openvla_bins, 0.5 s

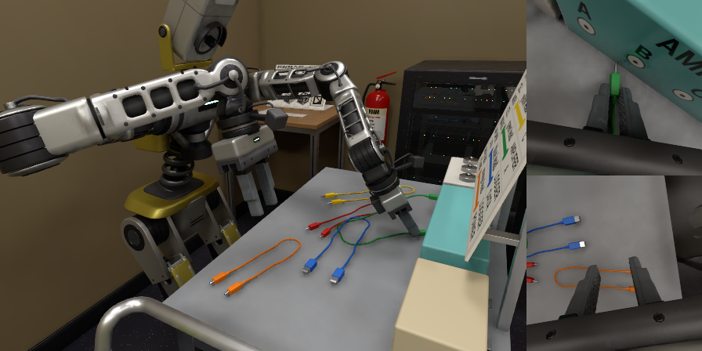R 0 46 605, 28 94 21, -51 33 -79, 36. L 342 121 826, 58 78 22, -13 36 -92, 13. Base. Camera 1292, -3 -93 -37

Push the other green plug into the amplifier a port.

128 128 128 128 128 128 84 126 128 129 128 129 128 14 128 128 128
